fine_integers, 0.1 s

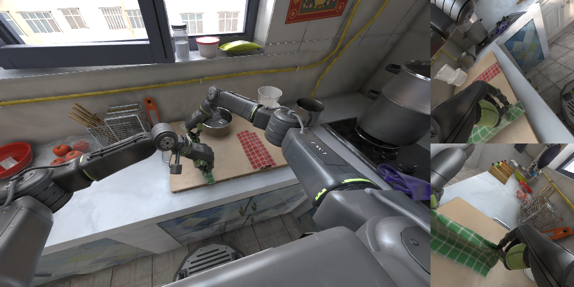R 599 -57 107, 0 0 -100, 6 100 0, 0, tips 18 47 122, 21 60 126, 3 47 121, -10 43 56, -22 42 51. L 405 -60 114, 0 0 -100, -1 100 0, 0, tips 18 -46 122, 25 -57 126, 3 -48 121, -10 -43 56, -22 -42 51. Base. Head -15 48. Camera 101 -21 604, 64 -17 -75, -26 -97 0
59899,-5697,10695,-958,-31374,17,0,1840,4706,12172,2104,6005,12648,289,4663,12077,-1003,4307,5586,-2184,4176,5098,40489,-5959,11373,-99,31413,-19,0,1804,-4581,12167,2506,-5741,12555,252,-4781,12149,-1002,-4324,5598,-2179,-4154,5130,0,0,0,-2621,8373

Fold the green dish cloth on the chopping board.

60072,-4472,9865,-973,-31402,18,0,1971,7198,10768,1987,3883,11804,495,4072,11751,-1019,4335,5571,-2148,4175,5094,40322,-4661,10372,-99,31431,-5,0,1974,-7051,10750,2033,-3935,11764,456,-4073,11693,-1040,-4283,5587,-2114,-4071,5198,-1,-10,-1,-2642,8367
